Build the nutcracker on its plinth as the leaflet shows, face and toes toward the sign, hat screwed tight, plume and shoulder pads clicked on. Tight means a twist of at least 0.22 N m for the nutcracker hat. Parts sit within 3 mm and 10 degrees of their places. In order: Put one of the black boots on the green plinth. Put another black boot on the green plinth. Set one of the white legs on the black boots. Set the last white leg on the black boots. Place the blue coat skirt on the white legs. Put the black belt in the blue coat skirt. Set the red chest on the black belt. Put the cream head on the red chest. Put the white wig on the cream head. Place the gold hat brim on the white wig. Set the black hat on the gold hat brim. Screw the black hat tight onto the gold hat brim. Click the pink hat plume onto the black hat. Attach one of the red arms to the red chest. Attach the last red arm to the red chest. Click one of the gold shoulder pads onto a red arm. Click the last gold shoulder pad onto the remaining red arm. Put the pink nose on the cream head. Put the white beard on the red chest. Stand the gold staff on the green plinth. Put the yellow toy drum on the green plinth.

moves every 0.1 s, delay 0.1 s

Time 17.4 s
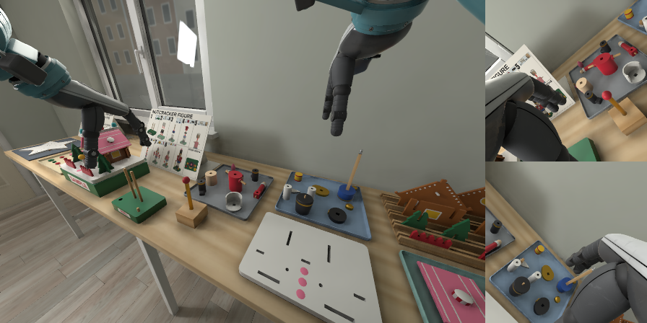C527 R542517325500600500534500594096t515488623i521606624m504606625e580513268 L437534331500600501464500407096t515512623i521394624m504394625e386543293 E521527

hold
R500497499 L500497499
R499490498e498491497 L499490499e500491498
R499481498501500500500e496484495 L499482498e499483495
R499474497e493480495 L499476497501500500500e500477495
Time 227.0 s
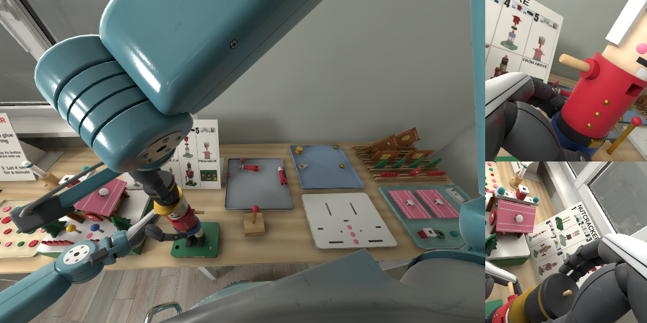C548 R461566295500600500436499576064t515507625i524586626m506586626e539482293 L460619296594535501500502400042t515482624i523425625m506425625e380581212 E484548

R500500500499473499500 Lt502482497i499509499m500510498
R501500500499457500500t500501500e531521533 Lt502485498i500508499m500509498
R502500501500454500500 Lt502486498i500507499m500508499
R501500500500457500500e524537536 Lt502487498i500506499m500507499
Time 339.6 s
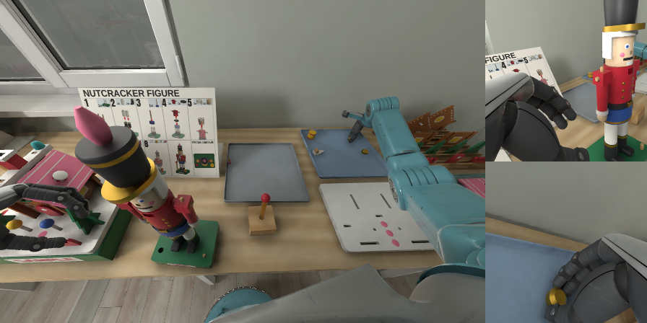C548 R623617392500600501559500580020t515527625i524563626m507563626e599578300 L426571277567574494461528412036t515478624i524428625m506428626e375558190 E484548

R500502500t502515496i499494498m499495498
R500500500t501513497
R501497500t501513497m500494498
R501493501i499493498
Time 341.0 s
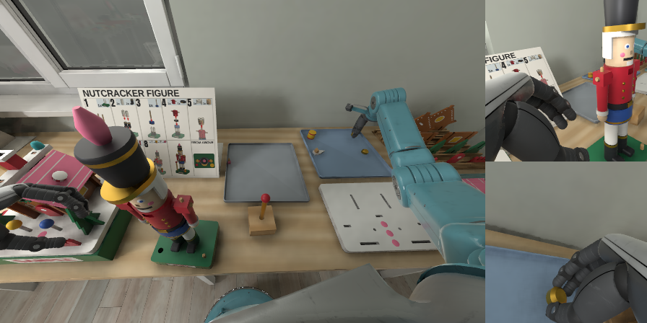C548 R624611392500600500559500580018t515530624i524562625m507562625e600576301 L426571277567574494461528412036t515478624i524428625m506428626e375558190 E484548

R500494500e500493500 L500501500e500494499
R500491500e498489500 Le501490498
R500488500e497486500 Le501487498
R500487500e496485500 Le500486498
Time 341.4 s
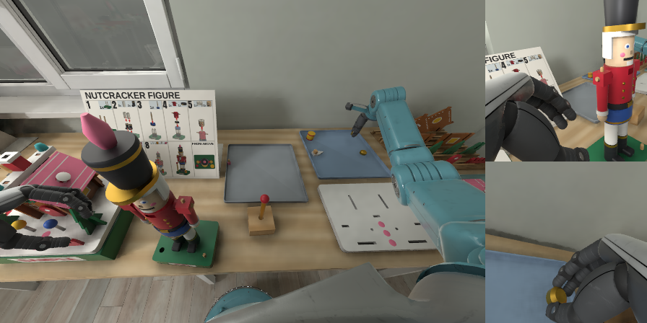C548 R623610393500600500559500580018t515530624i524562625m507562625e599576302 L426574278567574494461528412036t515478624i524428625m506428626e375559190 E484548

R500485500e496482500 Le500483498
R500483500e496480500 L500501500e500481498
R500481500e496478500 Le500479499
R500480500e496477500 Le500478499
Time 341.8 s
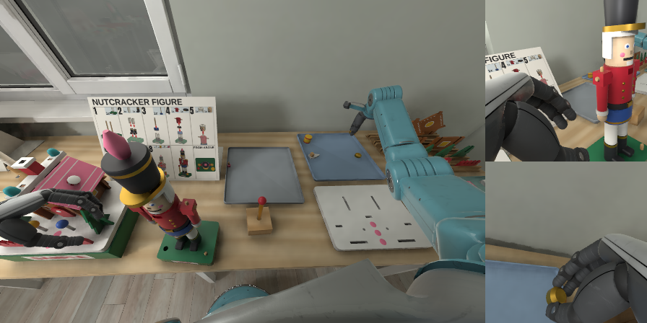C548 R623610395500600500559500580018t515530624i524562625m507562625e597574304 L426580280567574494461528412036t515478624i524428625m506428626e374558192 E484548

R500479500e496476500 Le500479500
R500479500e496476500 Le500480501
R500479500e497476500 Le501483501
R499479500e497476500 Le502487501
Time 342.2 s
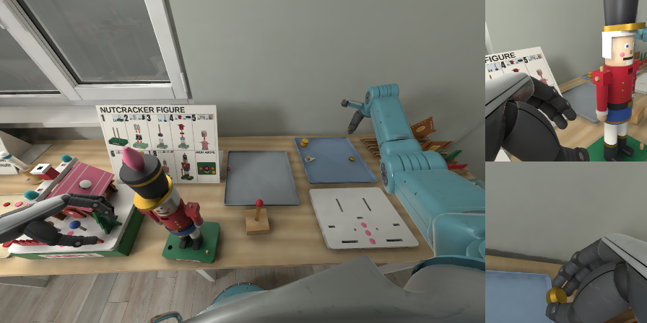C548 R622610398500600500559500580018t515530624i524562625m507562625e594574307 L425590283567574494461528412036t515478624i524428625m506428626e373559195 E484548

R500479500e496476500 Le503491500
R500481500e496476500 Le504494500
R500483500e497476500 L500500500e505495500
R500484500e497478500 L500499500e505495500
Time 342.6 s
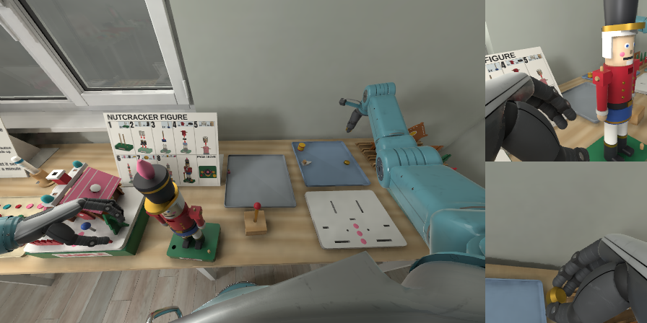C548 R621610401500600500559500580018t515530624i524562625m507562625e592572310 L424599286567574494461528412036t515478624i524428625m506428626e374564198 E484548

R500486500e497482500 Le504496500
R500489500e498486501 Le503497500
R500492500e498490501
R500494500e498494501 L500499500
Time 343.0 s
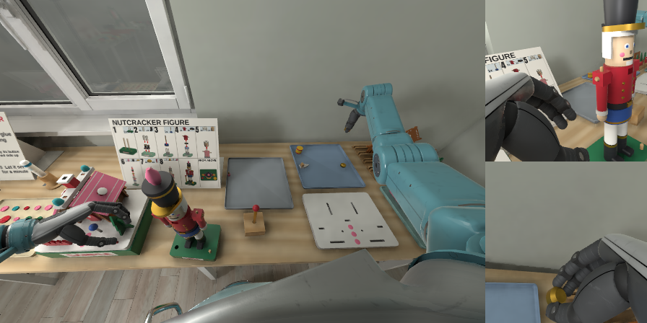C548 R621611402500600500559500580018t515530624i524562625m507562625e591571311 L424606287567574494461528412036t515478624i524428625m506428626e375568199 E484548

Re500497501
R500499500
hold
hold
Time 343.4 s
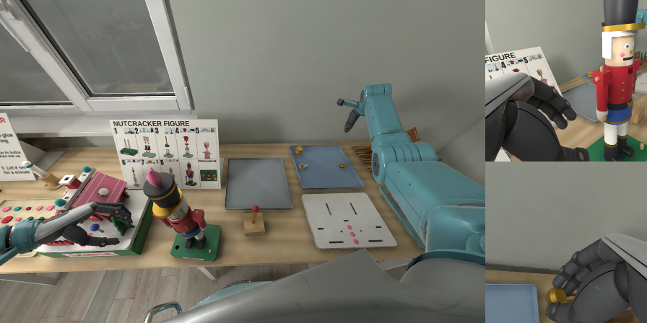C548 R620611402500600500559500580018t515530624i524562625m507562625e590570312 L423607288567574494461528412036t515478624i524428625m506428626e376569199 E484548

hold
Le504508499
Le510520497
Le516529497
Le519533499
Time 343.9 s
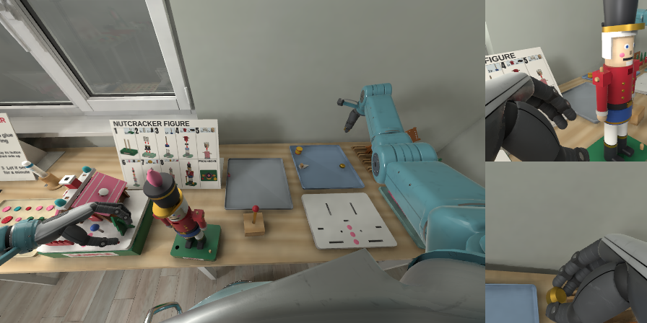C548 R620611402500600500559500580018t515530624i524562625m507562625e590570311 L423606287567574494461528412036t515478624i524428625m506428626e378573199 E484548

Le521533501
Le523533504
Le525532507
Le526531510
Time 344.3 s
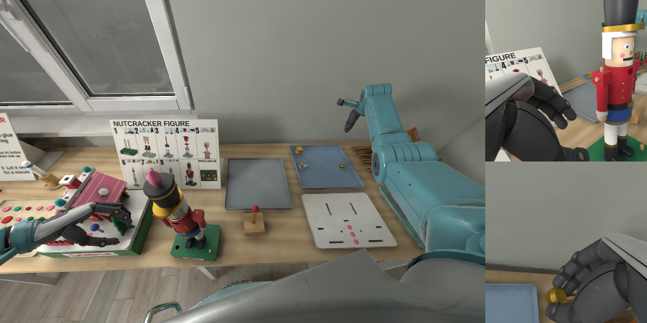C548 R620611402500600500559500580018t515530624i524562625m507562625e590570311 L423606287567574494461528412036t515478624i524428625m506428626e387587199 E484548

Le518520508
hold
hold
hold
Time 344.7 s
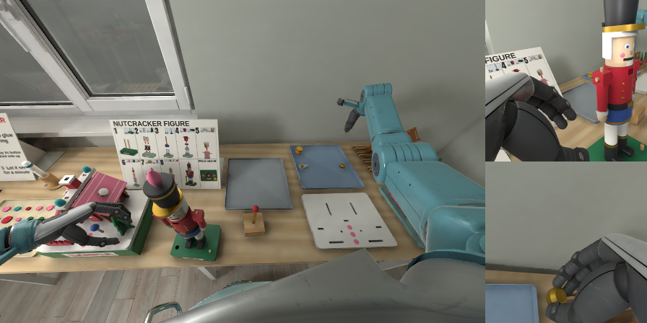C548 R620611402500600500559500580018t515530624i524562625m507562625e590570311 L423606287567574494461528412036t515478624i524428625m506428626e394596202 E484548

R494490495500493500500 L501490500504504506500
R487482488501485500500 L502480500508508512500
R477483477502478500500 L502474499510510516500
R467489467502473500500 L503473499511511518500
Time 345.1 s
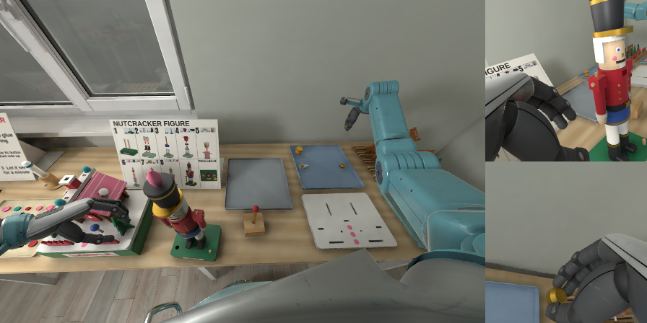C548 R617606399500600502547498588018t515530624i524562625m507562625e593574308 L424601287557582495452529417036t515478624i524428625m506428626e392593203 E484548

R461493461501471500500 L503474499511511517500
R459494460501471500500 L502478499509509514500
R459495460501470500500 L501486499506505508500
R459496461501470500500
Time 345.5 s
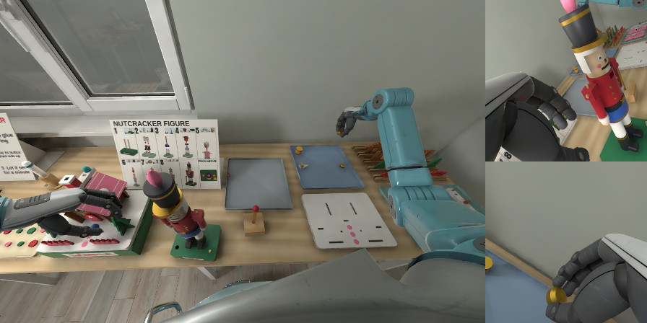C548 R600603383500600505507495600017t515530624i524562625m507562625e600586293 L424591287536593501434526429036t515478624i524428625m506428626e385587208 E484548

R459497461501470501500
R459497461501470501500
R459497461501470500500
R458497462502471500500
